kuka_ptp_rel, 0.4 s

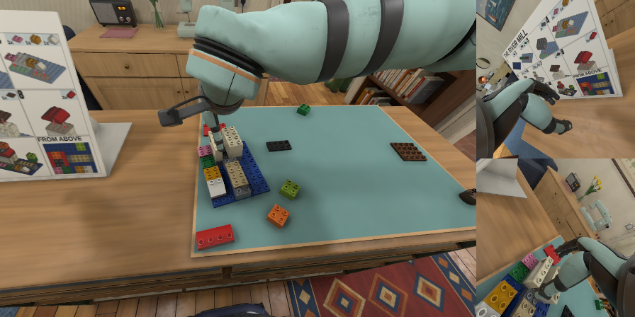R joints 134 51 -90 112 -126 88 -126, 530 -13 96, 0 -7 -100, 98 21 -2, 77, tips 13 -5 104, 17 85 105, 3 84 105. L joints 153 104 -103 136 131 -125 139, 437 321 152, 0 0 -100, -77 -64 0, 44, tips 12 -11 104, 18 -67 105, 3 -67 105. Torso joints 105. Base. Head -9 32. Camera 251 -12 345, 62 -13 -77, -14 -99 5

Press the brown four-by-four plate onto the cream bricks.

R: PTP_REL {A1 0.40, A2 0.06, A3 0.19, A4 -0.36, A5 0.49, A6 0.25, A7 -0.57}
R: GRIP(75.7)
R: SET_index({index_x 0.5, index_y -2.8, index_z 0.0})
R: SET_middle({middle_x 0.0, middle_y -1.9, middle_z 0.0})
L: GRIP(44.2)
